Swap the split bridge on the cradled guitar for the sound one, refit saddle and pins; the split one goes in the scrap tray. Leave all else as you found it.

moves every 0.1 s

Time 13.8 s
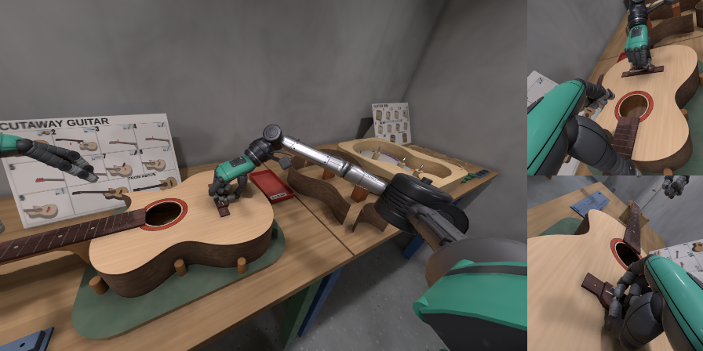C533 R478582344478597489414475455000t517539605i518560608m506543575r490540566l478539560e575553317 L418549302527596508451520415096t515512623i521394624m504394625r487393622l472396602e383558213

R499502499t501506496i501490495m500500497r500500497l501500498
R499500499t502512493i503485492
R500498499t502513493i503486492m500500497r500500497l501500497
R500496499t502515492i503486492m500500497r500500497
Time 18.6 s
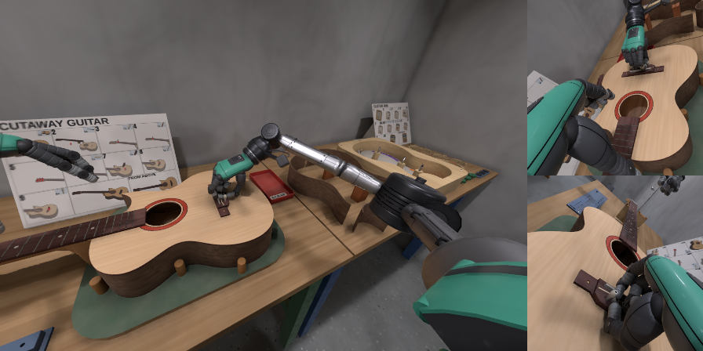C533 R476582346478597489414475456000t517536606i519558609m507543574r490540566l478539560e573553317 L418549302527596508451520415096t515512623i521394624m504394625r487393622l472396602e383558214

Rt500502501
hold
Rt500502501
hold
Rt500502501
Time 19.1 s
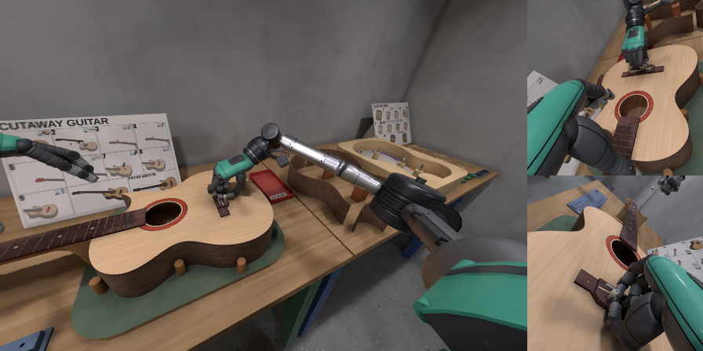C533 R476582346478597489414475456000t517538606i518560608m507543574r490540566l478539560e573553317 L418549302527596508451520415096t515512623i521394624m504394625r487393622l472396602e383558213

hold
hold
hold
Rt501500499i501496498
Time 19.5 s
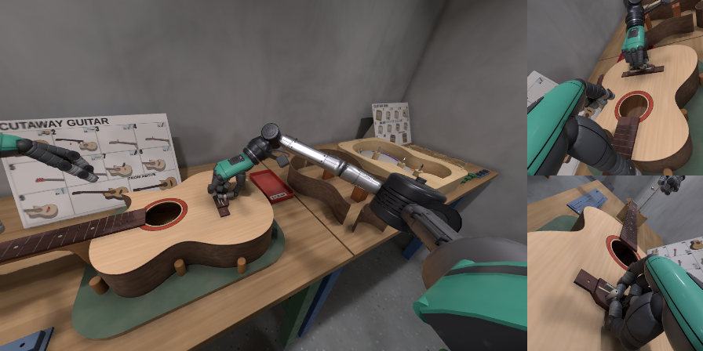C533 R477582346478597489414475456000t517539605i518560608m507543574r490540566l478539560e573553317 L418549302527596508451520415096t515512623i521394624m504394625r487393622l472396602e383558213

Rt502506496i502490495m500500498r500500497l501500498
R499503499t502512492i503485491m500500497
R499501499t502514492m500500497r500500497l501500497
R500500499i502486492m500500497r500500497
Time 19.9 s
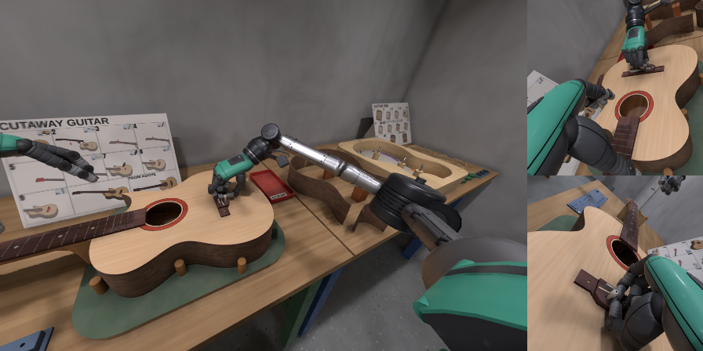C533 R477582346478597489414476456000t517538604i518557607m507543571r490540563l479539557e573553317 L418549302527596508451520415096t515512623i521394624m504394625r487393622l472396602e383558213

R500498499i503486492m500500497l500500498
R499495499m500500497r500500497l500500498
R499492499m500500497l500501498
R500491500t503516491i503485490m500500497r500500497l500501498
